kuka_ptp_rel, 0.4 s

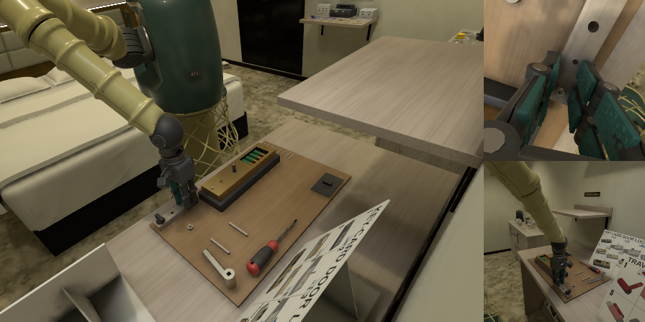R joints 129 29 25 113 -64 -42 112, 679 -214 46, 0 0 -100, -87 -50 0, 20. Torso joints 605. Base. Camera 1304 -265 620, -74 29 -61, 42 90 -9

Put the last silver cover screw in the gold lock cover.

PTP_REL {A1 0.08, A2 0.07, A3 -0.01, A4 -0.03, A5 0.10, A6 -0.12, A7 -0.14}
GRIP(0.2)
